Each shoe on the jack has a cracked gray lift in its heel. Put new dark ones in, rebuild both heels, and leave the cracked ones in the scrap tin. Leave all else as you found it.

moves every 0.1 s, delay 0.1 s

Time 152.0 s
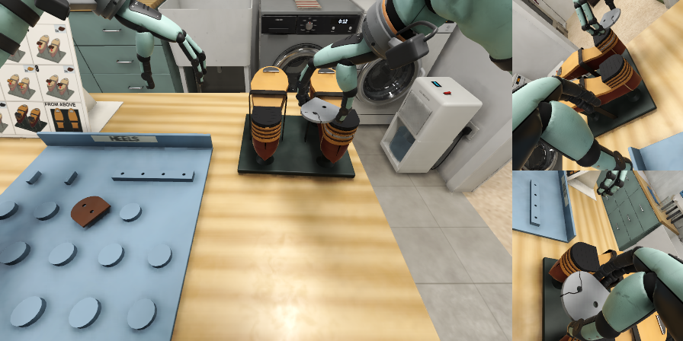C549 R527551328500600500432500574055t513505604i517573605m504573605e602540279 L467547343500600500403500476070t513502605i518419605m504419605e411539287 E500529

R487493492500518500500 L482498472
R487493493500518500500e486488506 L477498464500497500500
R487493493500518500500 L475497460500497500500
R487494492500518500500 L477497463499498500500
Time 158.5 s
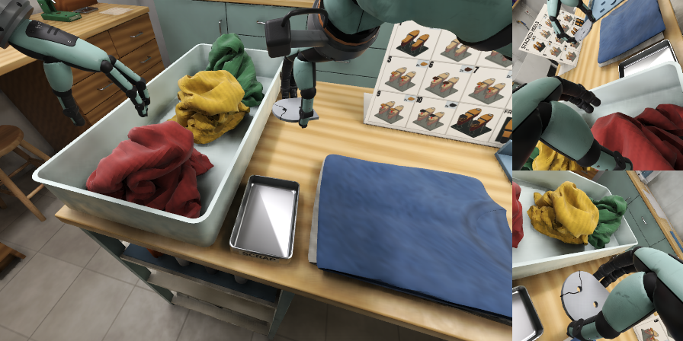C549 R517547323500600500481500598055t513505604i517573605m504573605e592524282 L451547319500600500405500469070t513502605i518419605m504419605e386540268 E500529

hold
hold
hold
hold
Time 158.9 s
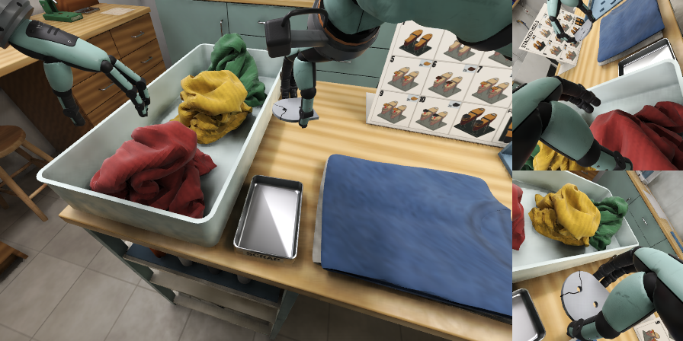C549 R516547323500600500481500598055t513505604i517573605m504573605e591524282 L450547319500600500405500469070t513502605i518419605m503419605e385540268 E500529

hold
hold
hold
R499501495
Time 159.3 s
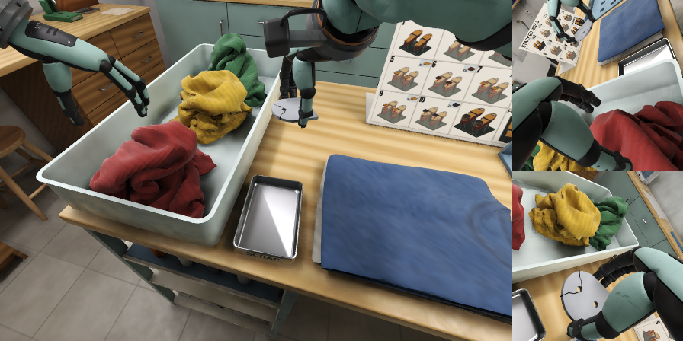C549 R516547323500600500481500598055t513505604i517573605m504573605e591524282 L450547319500600500405500469070t513502605i518419605m504419605e385540267 E500529

R496504490
R493509485500499500500
R491514481500498500500
R491520481500498500500
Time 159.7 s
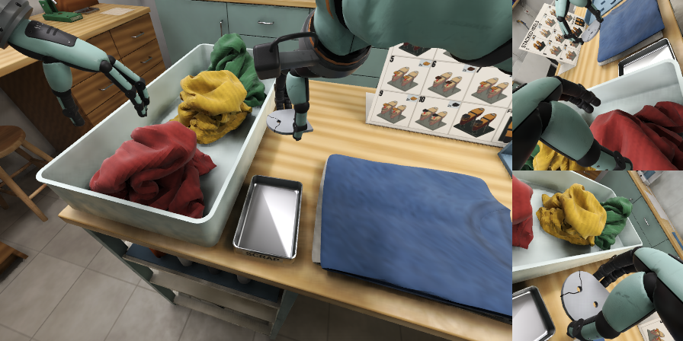C549 R514551318500600501480499598055t513505604i517573605m504573605e591524282 L450547319500600500405500469070t513502605i518419605m503419605e385540267 E500529

R492526484500498500500
R494529489t501504500
R497531493499498500500
R500532496
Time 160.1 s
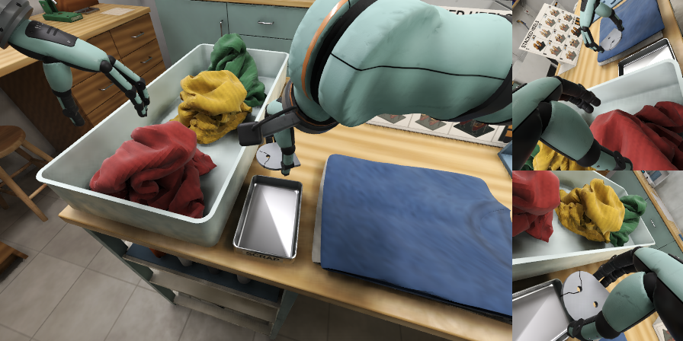C549 R510563313501600501477499597055t513505604i517573605m504573605e590528284 L450547319500600500405500469070t513502605i518419605m504419605e385540268 E500529

R501532498500498501500
R501532499500498501500e502531504
R501532499500498500500
R501532499
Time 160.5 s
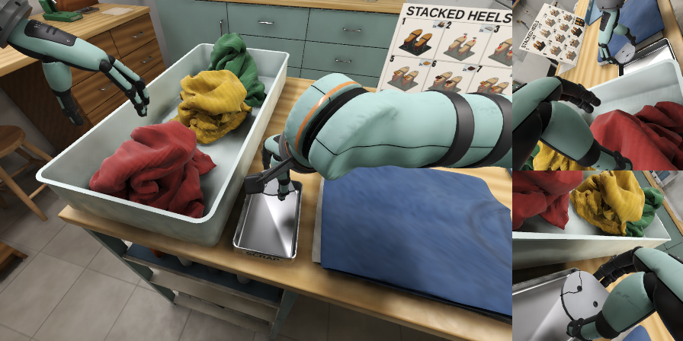C549 R510578312500600500474500597055t513505604i517573605m504573605e591538286 L450547318500600500405500469070t513502605i518419605m503419605e385540267 E500529

R500531499500499500500
R500530498
R501527498
R501519499
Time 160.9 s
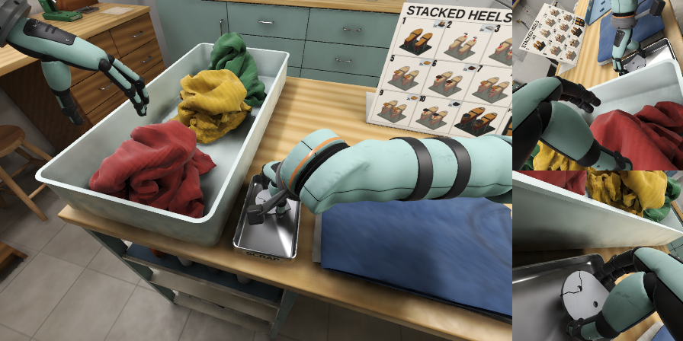C549 R510592312500600500473500596055t513505604i517573605m504573605e591549286 L450547318500600500405500469070t513502605i518419605m504419605e385540267 E500529

R500511499
R500505499
hold
R501499499500499500500
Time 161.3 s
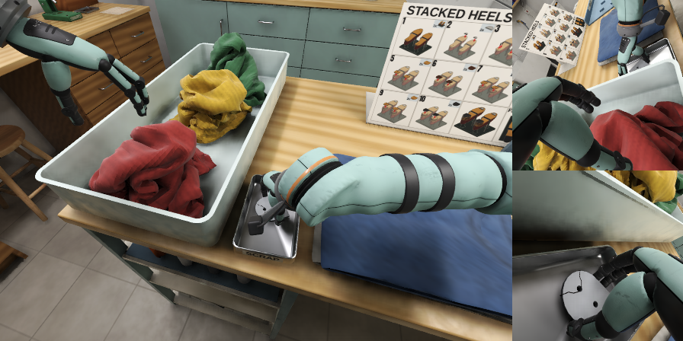C549 R510597312500600500473500596055t513505604i517573605m504573605e591554286 L450547318500600500405500469070t513502605i518419605m503419605e385540267 E500529

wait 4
Rt500502500i500499500
Rt499500500i500499500
Rt500499500i500501500m500501500
Rt500498500i500502500m500502500
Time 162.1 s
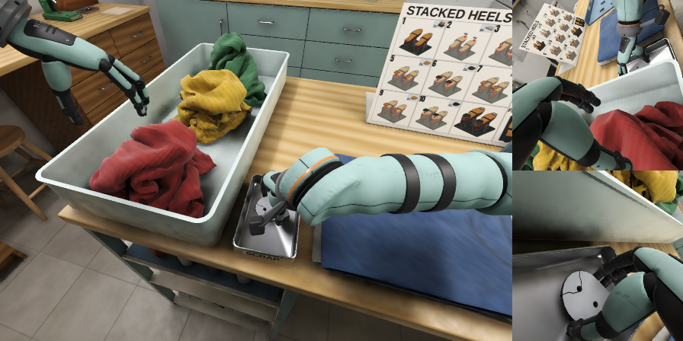C549 R510597312500600500472500596056t513505604i517573605m504573605e592554286 L450547318500600500405500469070t513502605i518419605m504419605e385540267 E500529

Rt500498500i500503500m500503500
Rt500497500i500503500m500504500
Rt500494500i500506500m500509500
Rm500509500
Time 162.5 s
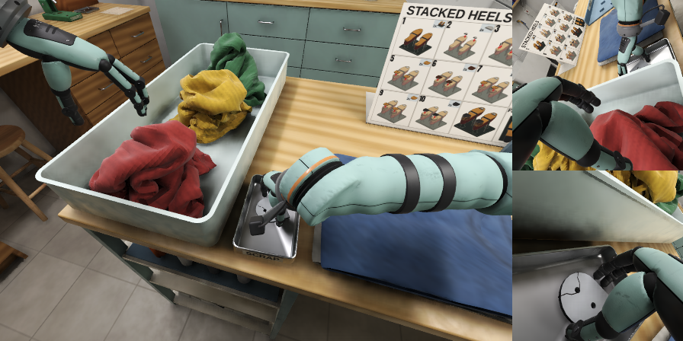C549 R510597312500600500472500596061t513502604i518576605m504575605e592554286 L450547318500600500405500469070t513502605i518419605m503419605e385540267 E500529

Ri500504500m500508500
Rm500505500
R500495498
R500490498
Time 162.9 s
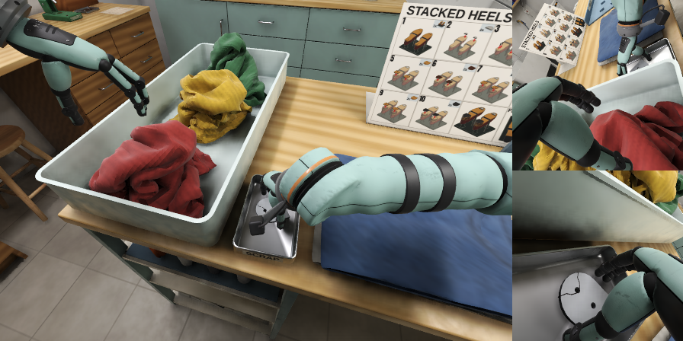C549 R510597312500600500472500596073t513497604i518581605m504584605e592554286 L450547318500600500405500469070t513502605i518419605m503419605e385540267 E500529

R501482499m500498500
R501472499m500496500
R500467499500502500500
R500468499500505500500
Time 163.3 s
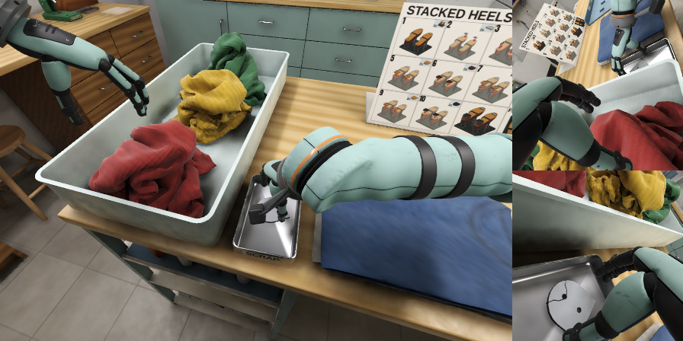C549 R510588312500600500472500596072t513497604i518581605m504582605e592548286 L450547318500600500405500469070t513502605i518419605m504419605e385540267 E500529

R500464500500508500500
R501456500500512500500
R501450499500514500500
R500447498500514500500
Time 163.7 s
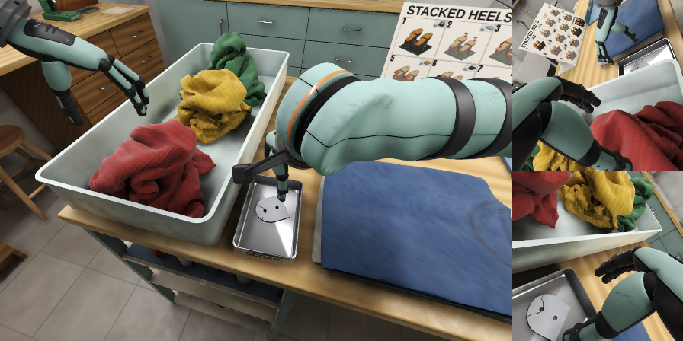C549 R510571312500600500487500599071t513497604i518581605m504581605e589534286 L450547318500600500405500469070t513502605i518419605m504419605e385540267 E500529

R502450501500515500500
R507456507500515500500e490471492
R512466514501514500500
R516478521501513500500
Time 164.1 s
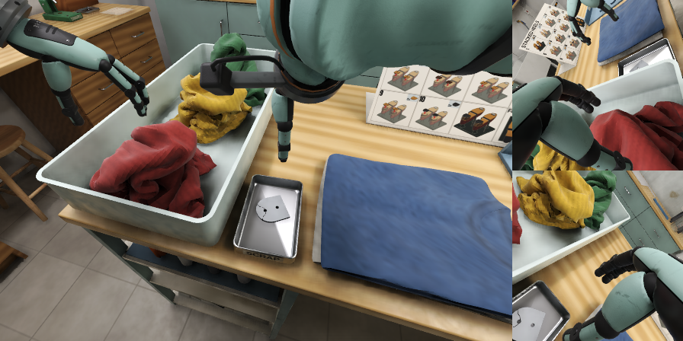C549 R512551315500600500510500600071t513497604i518581605m504581605e584516282 L450547318500600500405500469070t513502605i518419605m503419605e385540268 E500529

R517488521500511500500
R513495515500507500500
R507498508
R503498502501501499500
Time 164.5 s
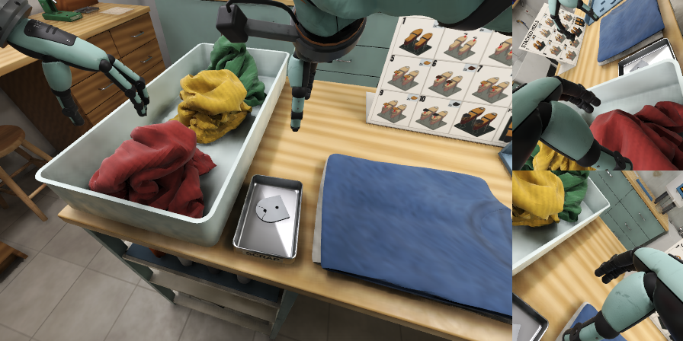C549 R518547323500600499523501597071t513497604i518581605m504581605e585513280 L450547318500600500405500469070t513502605i518419605m504419605e385540267 E500529

hold
hold
hold
R501499499 B500498497
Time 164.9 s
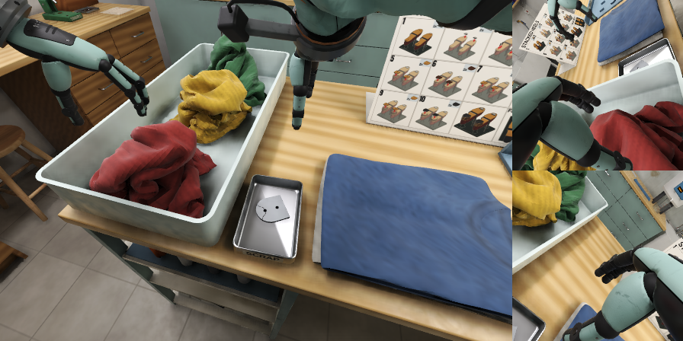C549 R518547323500600500524500597071t513497604i518581605m504581605e585513280 L450547318500600500405500469070t513502605i518419605m503419605e385540267 E500529

B501490489
B502480479
B503469468
B504459457
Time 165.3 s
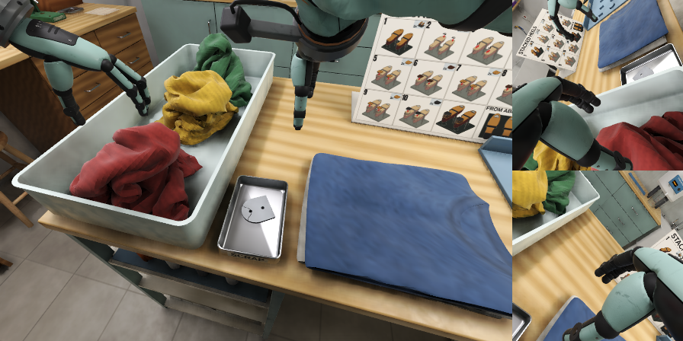C549 R519547323501600500524499597071t513497604i518581605m504581605e584513281 L451547319500600500405501469070t513502605i518419605m503419605e385540266 E500529

R505499499500500501500 B504451448
B504445441
B504440435
B503436431
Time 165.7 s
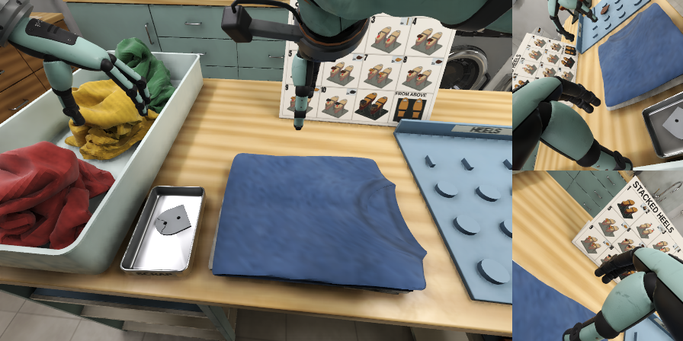C549 R519547323500600500524500597071t513497604i518581605m504581605e580513281 L451547318500600500405500469070t513502605i518419605m503419605e381539264 E500529

B503435430
B504435431
B504437433
B504441437
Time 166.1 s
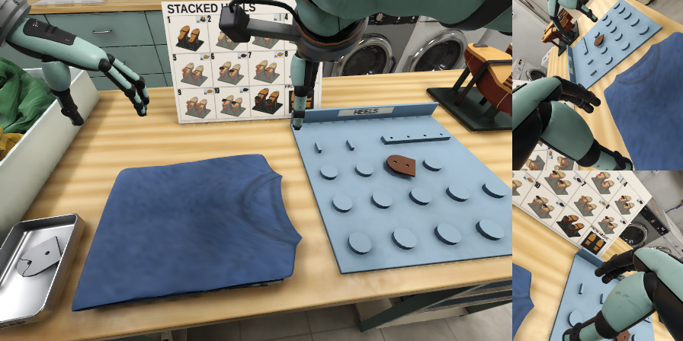C549 R518547323500600500524500597071t513497604i518581605m504581605e578513281 L450547318500600500405500469070t513502605i518419605m503419605e379539263 E500529

B504447444
B503455452
B503464461
B502473471
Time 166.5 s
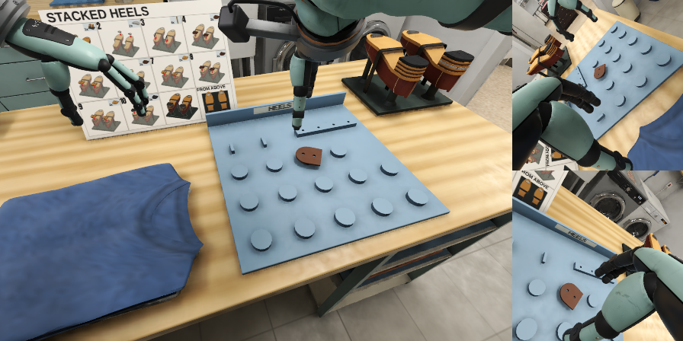C549 R518547323500600500524500597071t513497604i518581605m504581605e580513281 L450546318499600500405499469070t513502605i518419605m503419605e380539265 E500529

B501484482
B501494493
hold
hold
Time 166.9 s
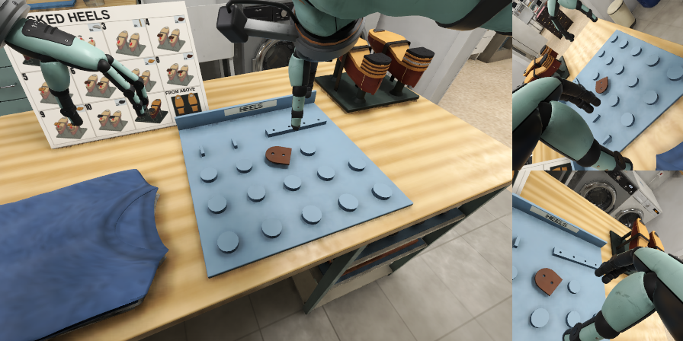C549 R518547323500600500524500597071t513497604i518581605m504581605e583513280 L450546318500600500405500469070t513502605i518419605m504419605e384540267 E500529

hold
hold
hold
hold
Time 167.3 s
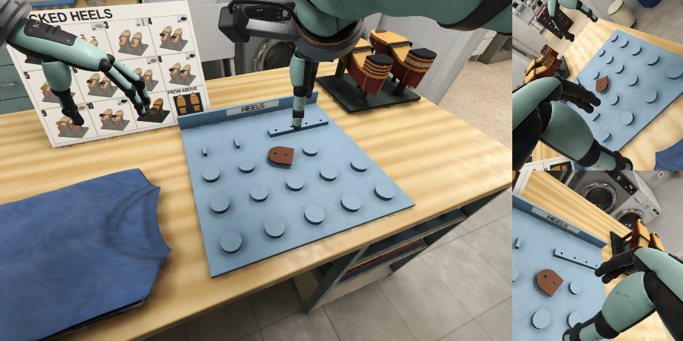C549 R518547323500600500524500597071t513497604i518581605m504581605e585513280 L450547318500600500405500469070t513502605i518419605m504419605e385540267 E500529

hold
R500500504
R501502511
R500505522
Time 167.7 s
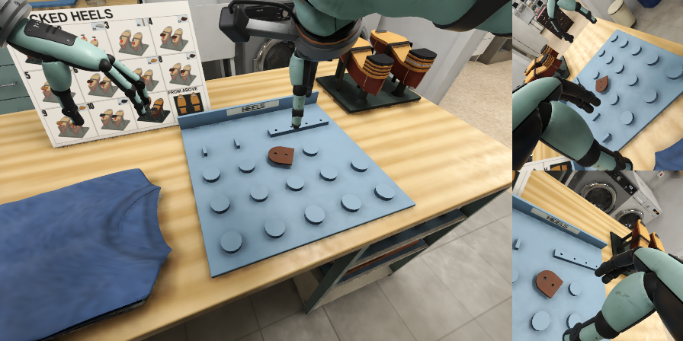C549 R518547325500600500524500597071t513497604i518581605m504581605e585514281 L450547318500600500405500469070t513502605i518419605m504419605e385540268 E500529

R499508533
R499512537
R500516535501499500500
R500524528
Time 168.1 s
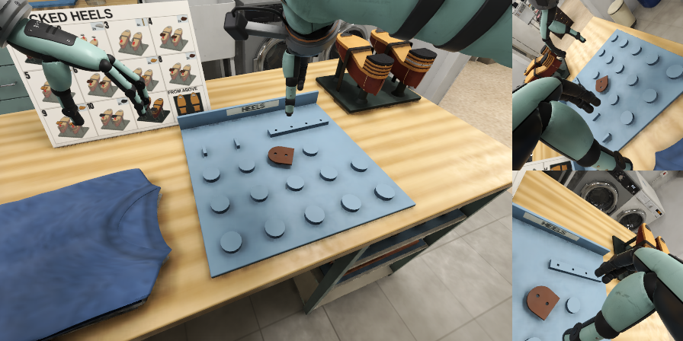C549 R518552339500600499524501597071t513497604i518581605m504581605e580520285 L450547318500600500405500469070t513502605i518419605m503419605e385540267 E500529

R500532519
R501539510
R501543503501499501500
R501541499
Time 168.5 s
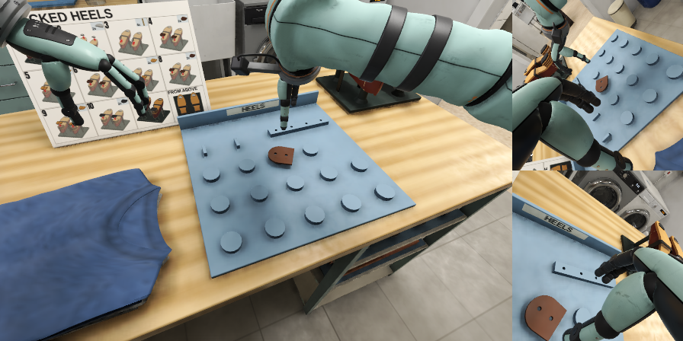C549 R518568347500600500523500597071t513497604i518581605m504581605e578531289 L450547318500600500405500469070t513502605i518419605m503419605e385540267 E500529

R501535498
R501524498500500500500
R501514498
R501506499
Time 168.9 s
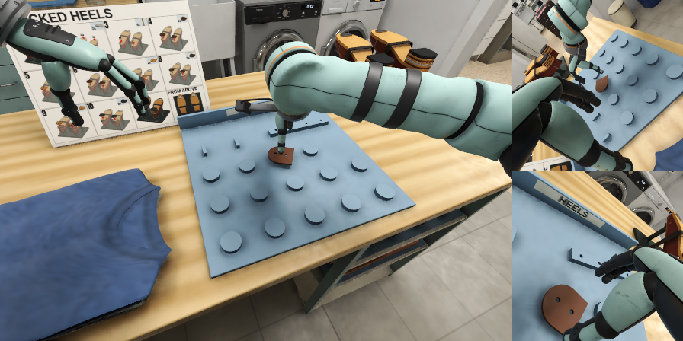C549 R518582347500600500522500597071t513497604i518581605m504581605e580539290 L450547318500600500405500469070t513502605i518419605m504419605e385540267 E500529

R500501499
hold
R501498499
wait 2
R501498499
R502498499
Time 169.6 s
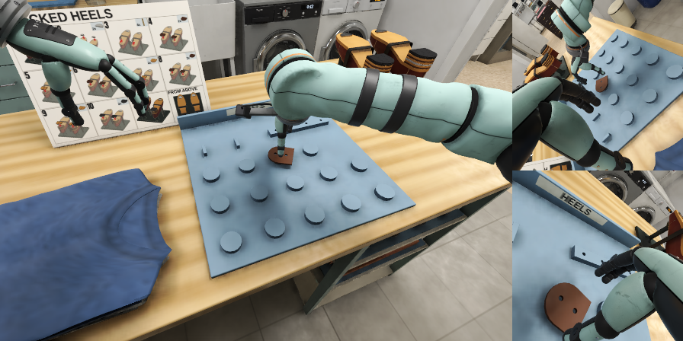C549 R518583347500600500522500597071t513497604i518581605m504581605e580541290 L450547318500600500405500469070t513502605i518419605m504419605e385540267 E500529

hold
R501498499
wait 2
R500503499
R500510500
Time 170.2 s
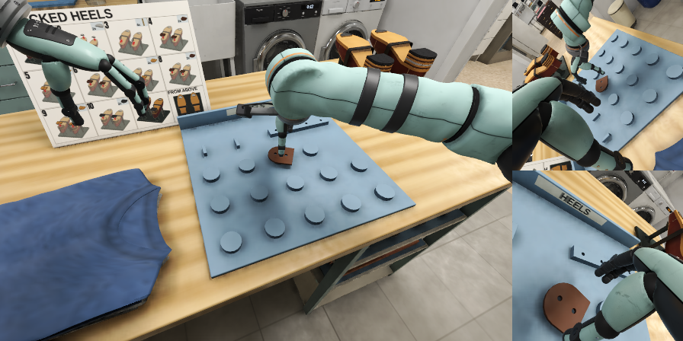C549 R518583347500600500522500597071t513497604i518581605m504581605e580541290 L450547318500600500405500469070t513502605i518419605m504419605e385540267 E500529

R501518501
R502523500
R501519499
R500512499
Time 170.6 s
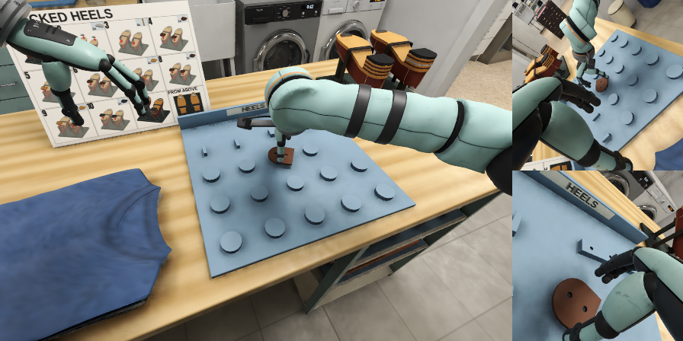C549 R518591348500600500522500597071t513497604i518581605m504581605e580545290 L450547318500600500405500469070t513502605i518419605m504419605e385540267 E500529

R500505499
hold
R501499498
hold
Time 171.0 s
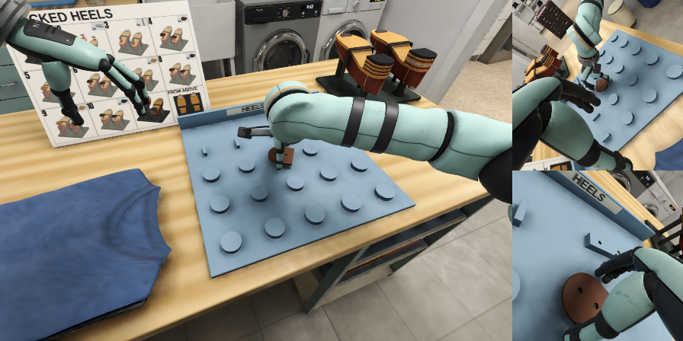C549 R518595348500600500522500597071t513497604i518581605m504581605e580547290 L450547318500600500405500469070t513502605i518419605m504419605e385540267 E500529

Rt500503500i500498500m500497500
Rt500506500i500492500m500495500
R501498498500501500500i500490500m500495500
Rt500505500i500496500m500495500
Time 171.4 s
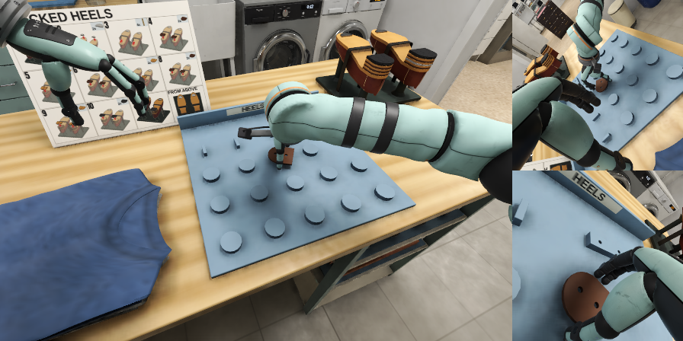C549 R518595348500600500523500597064t513501604i518576606m504578605e580547290 L450547318500600500405500469070t513502605i518419605m504419605e385540267 E500529

Rt500505500i500497500m500495500
R501499499t500501500i501500500m500499500
Rt500504500i500497500
Rm500501500
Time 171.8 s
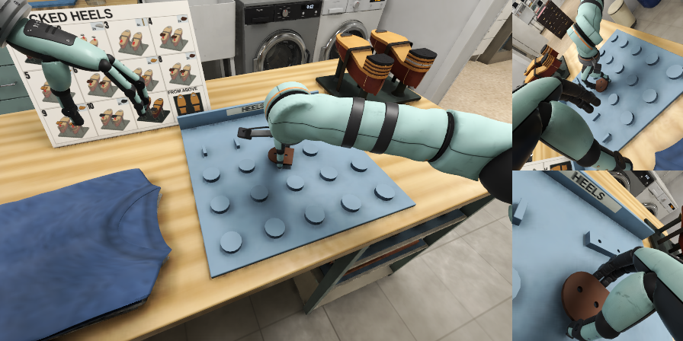C549 R518595348500600500523500597057t513504604i518573605m504574605e580547290 L450547318500600500405500469070t513502605i518419605m504419605e385540267 E500529

R501498499i500497500m500499500
R501494499i500496500
R501490499
R500485499500498500500t500504500
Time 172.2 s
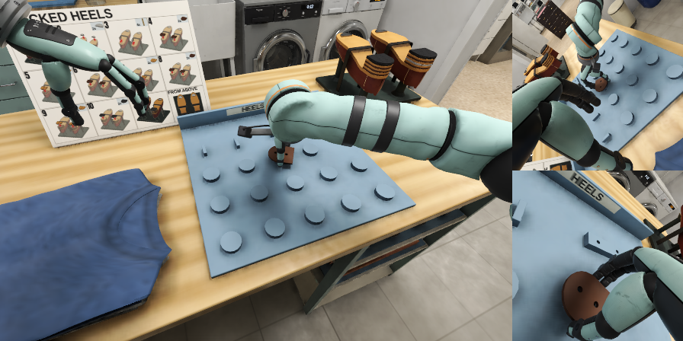C549 R518593348500600500523500597056t513505604i518572605m504574605e580547290 L450547318500600500405500469070t513502605i518419605m503419605e385540267 E500529

R500480499500496500500
R501474498500492500500
R501469499501487500500
R501466499500485500500
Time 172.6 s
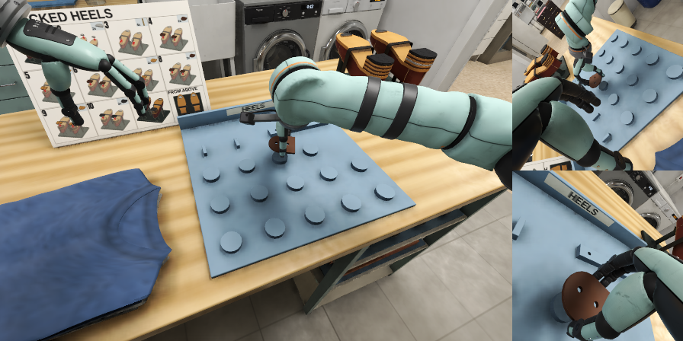C549 R518584348500600500514500599055t513505604i518572605m504574605e581543290 L450547318500600500405500469070t513502605i518419605m504419605e385540267 E500529

R501464499500484500500
R501464499500483500500
R501464499500483500500
R501463498500483501500
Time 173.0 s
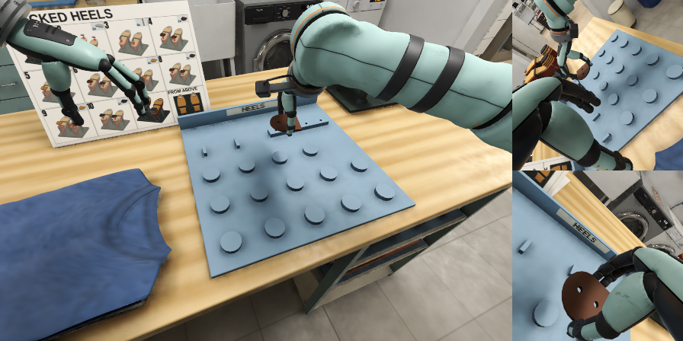C549 R518569348501600500488500599055t513505604i518572605m504574605e585538288 L450547318500600500405500469070t513502605i518419605m504419605e385540267 E500529

R503464497500483500500
R506468495500483500500
R508472492500483500500
R512476489500483500500 L505498501500501500500
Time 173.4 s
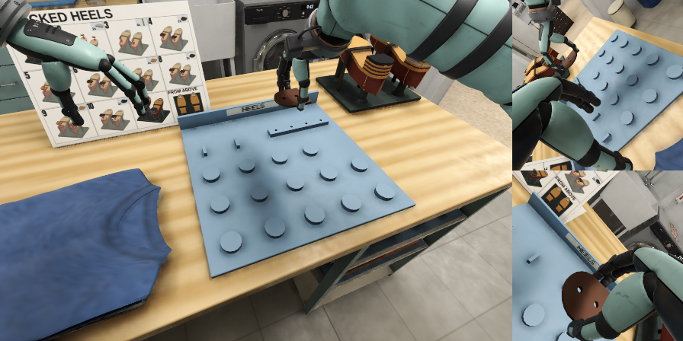C549 R519555346500600500462500593055t513505604i518572605m504574605e587534286 L450547318500600500405500469070t513502605i518419605m503419605e385540267 E500529

R515481487500483501500 L510498503500502500500
R519486484500483501500t501504500 L519499507500504500500
R522490482499483500500 L527499512500506500500
R525494480499483500500 L535499516500508500500
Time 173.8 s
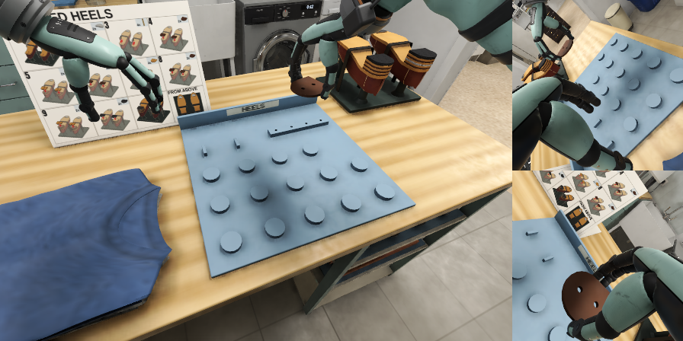C549 R526547340500600501439499579055t513505604i518572605m504574605e595534283 L456547321500600500403500474070t513502605i518419605m504419605e389540271 E500529

R526497477499483500500 L541499519501510500500
R527498476499484500500 L544499519501510500500
R527499476499484500500 L544499519501510500500
R527499475499483499500 L543499520501510500500
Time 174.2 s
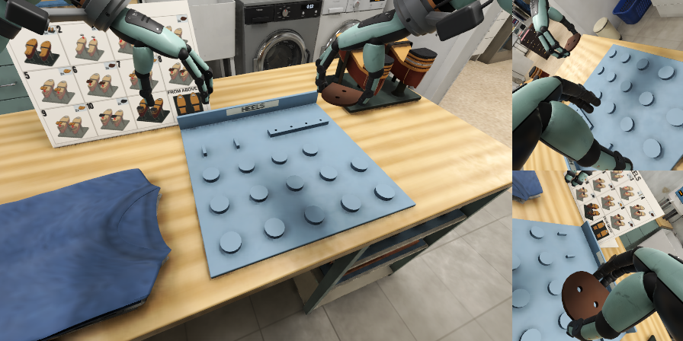C549 R537546331499600501421499561055t513505604i518572605m504574605e605536276 L474547330500600499401500489070t513502605i518419605m503419605e405540284 E500529

R527499476499483499500 L541499519501510500500
R525499478499485500500 L536499516501509500500
R522499480499486500500 L529499513501507499500
R515499485499490500500 L520499509501504499500
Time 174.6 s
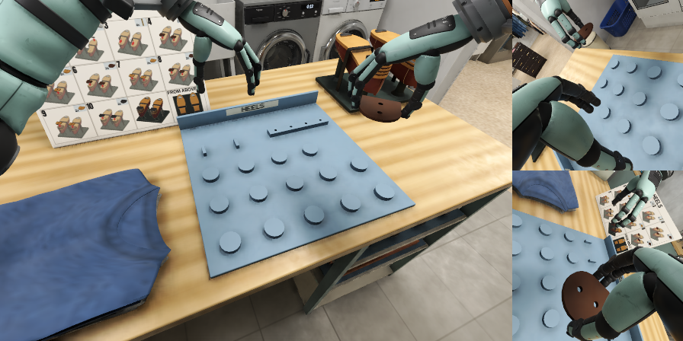C549 R549546321499600501408499540055t513505604i518572605m504574605e614538268 L491547338499600499400499504070t513502605i518419605m503419605e425537292 E500529

R508500490499494499500 L511499504501502500500
R503499495499497499500 L503499501
R500499498 L499499500501501499500
hold
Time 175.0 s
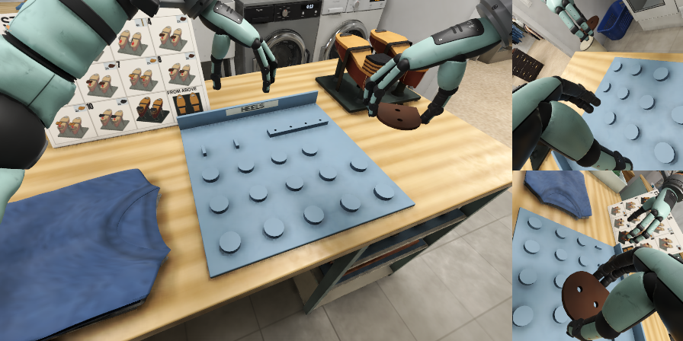C549 R552546318499600501405499532055t513505604i518572605m504574605e617539265 L496547340500600500400500507070t513502605i518419605m504419605e434536293 E500529

hold
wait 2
R498498498 L498498498
R498499498
hold
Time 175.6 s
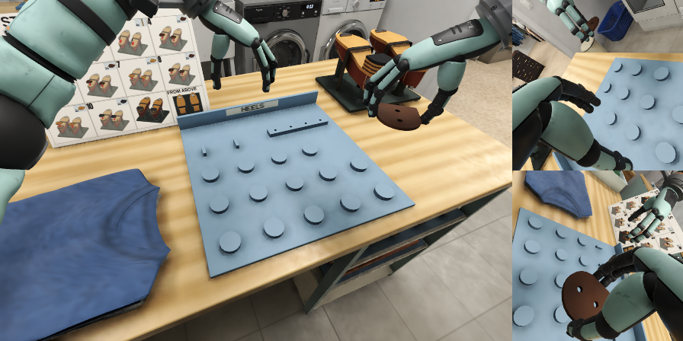C549 R552547317500600500405500532055t513505604i518572605m504574605e617539265 L496547340500600500400500507070t513502605i518419605m503419605e433536293 E500529

hold
R499498499
hold
R497498497 L501498499
R493499495 L505498499
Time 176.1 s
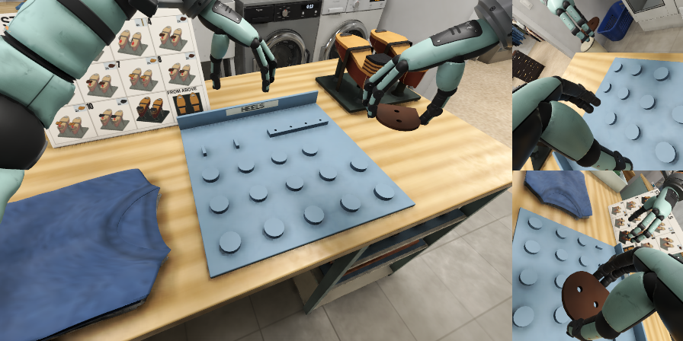C549 R552547317500600500405500532055t513505604i518572605m504574605e617539265 L496547340500600500400500507070t513502605i518419605m503419605e433536293 E500529

R488500491500499500500 L514499498
R482501487500498500500 L523499498
R476502484500497500500 L529498498501499500500
R473502481500497500500 L531498498
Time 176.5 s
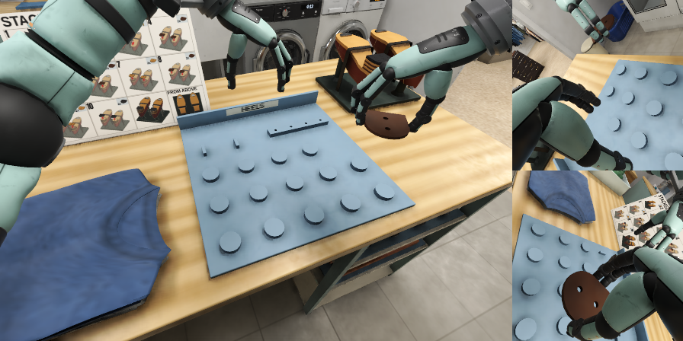C549 R546548313500600500405500530055t513505604i518572605m504574605e616539266 L504547340500600500400500507070t513502605i518419605m504419605e439535293 E500529

R473502480500497500500 L526499498
R472502481500497500500e489504512 L517499498
R472502482500497501500e488506513 L508498498
R474501483500497501500
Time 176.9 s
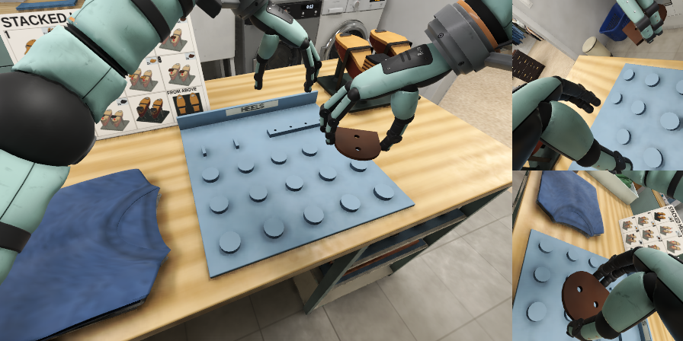C549 R533549305500600500403500526055t513505604i518572605m504574605e613539270 L514547340500600500400500507070t513502605i518419605m504419605e449533293 E500529

R479501485 L499499499500500500500
R486500490500498500500
R492499494
hold
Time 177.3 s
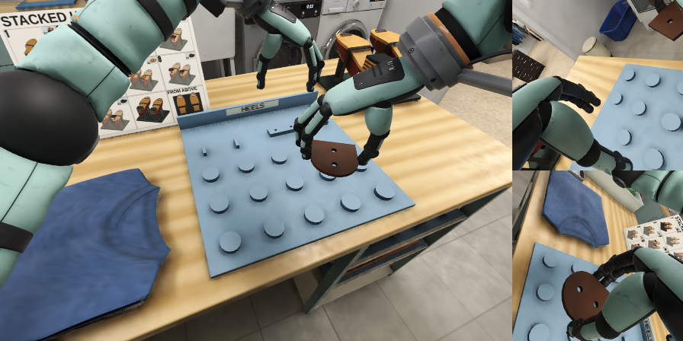C549 R526550300500600500403500523055t513505604i518572605m504574605e609539273 L515547340500600500400500507070t513502605i518419605m503419605e450533293 E500529

R499499498
hold
hold
B500498500
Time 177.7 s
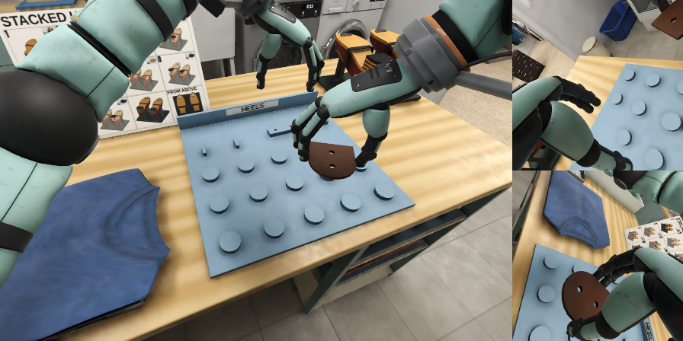C549 R525550300500600500403500523055t513505604i518572605m504574605e609539273 L514547340500600500400500507070t513502605i518419605m503419605e450533293 E500529

B502494501
B504489503
B505484505
B507478507
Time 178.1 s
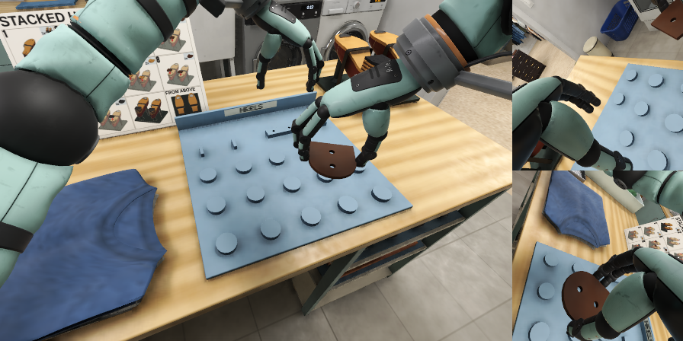C549 R526550300500600500403500523055t513505604i518572605m504574605e609539273 L515547340500600500400500507070t513502605i518419605m504419605e450533293 E500529

R501498499 B509472509
B510466510
B512461511
B514457513
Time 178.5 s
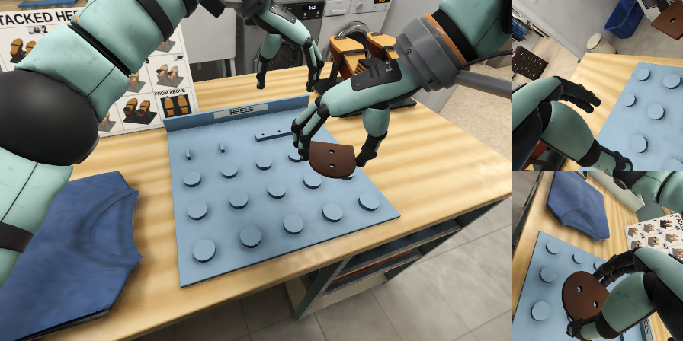C549 R526550300500600500403500523055t513505604i518572605m504574605e608539273 L515547340500600500400500507070t513502605i518419605m504419605e449533292 E500529

B515453514
B517449515
B518444516
B519441517
